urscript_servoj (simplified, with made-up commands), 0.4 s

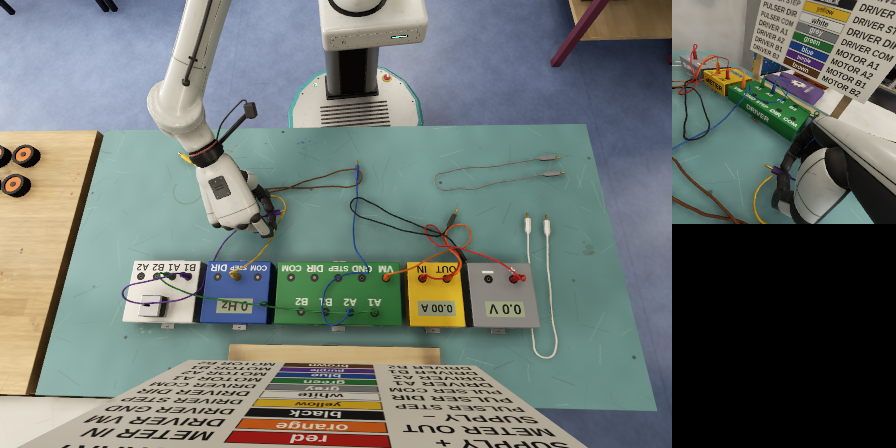R joints 36 43 80 -114 -58 125, 699 -260 34, -3 28 -96, 99 14 1, 0, tips 25 54 155, 26 78 157, 9 64 89, -14 61 80, -31 59 73. Torso joints 495. Base. Camera 983 -98 774, -32 -2 -95, 7 100 -5
servoj([0.6223, 0.7469, 1.3982, -1.9895, -1.0050, 2.1837])
rq_move(255)
set_thumb([0.025, 0.054, 0.155])
set_index([0.026, 0.078, 0.157])
set_middle([0.009, 0.064, 0.089])
set_ring([-0.014, 0.061, 0.080])
set_little([-0.031, 0.059, 0.073])
set_torso([0.495])
set_base([0.000, 0.000, 0.0000])

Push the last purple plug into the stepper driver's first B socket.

servoj([0.6234, 0.6599, 1.4216, -1.9300, -1.0349, 2.0224])
set_thumb([0.026, 0.065, 0.150])
set_index([0.028, 0.067, 0.151])
set_middle([0.009, 0.064, 0.090])
set_ring([-0.014, 0.060, 0.080])
